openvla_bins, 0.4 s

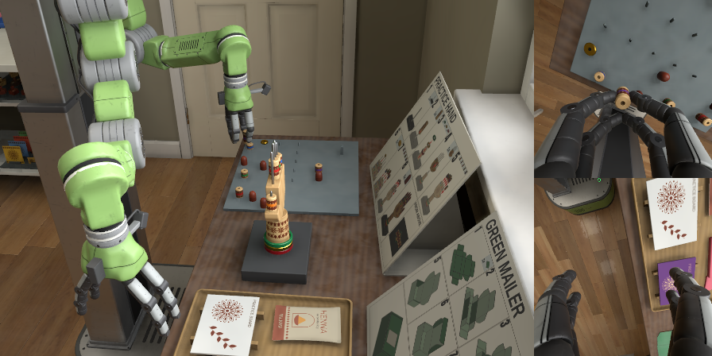R -221 208 885, 5 84 54, 94 14 -30, 126, tips 18 -74 147, 18 74 147, -18 74 147, -18 -74 147. L -71 -110 1491, 5 85 53, 29 49 -82, 13, tips 18 14 146, 18 -15 145, -18 -6 146, -18 5 146. Base. Camera 771, -5 -85 -53

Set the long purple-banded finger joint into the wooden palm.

128 128 128 128 128 128 255 128 128 128 128 128 128 128 128 128 128 128 128 139 126 55 127 103 112 0 128 128 128 128 128 128 128 128 128 128 128 128 128 128 128
